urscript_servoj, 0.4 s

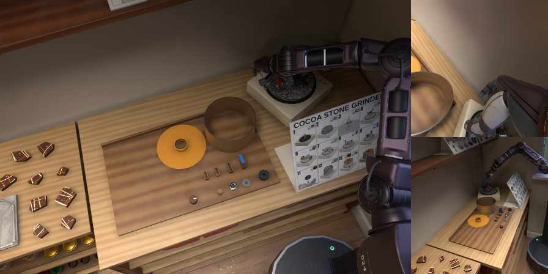R joints 28 125 -55 100 81 -44 67, 281 -622 288, 0 0 -100, 42 -91 0, 32, tips 13 8 104, 12 70 105, 6 36 63, -8 34 55, -18 33 50. Torso joints 702. Base. Camera 450 42 1156, 3 -47 -88, -100 7 -7
servoj([0.4960, 2.1836, -0.9652, 1.7515, 1.4149, -0.7714, 1.1747])
rq_move(153)
set_thumb([0.013, 0.008, 0.104])
set_index([0.012, 0.070, 0.105])
set_middle([0.006, 0.036, 0.063])
set_ring([-0.008, 0.034, 0.055])
set_little([-0.018, 0.033, 0.050])
set_torso([0.702])
set_base([0.000, 0.000, 0.0000])

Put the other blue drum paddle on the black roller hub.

servoj([0.4969, 2.1772, -0.9697, 1.7386, 1.4219, -0.7675, 1.1626])
rq_move(152)
set_index([0.012, 0.071, 0.105])
set_middle([0.006, 0.036, 0.062])
set_ring([-0.008, 0.034, 0.056])
set_base([-0.031, 0.030, 0.1523])
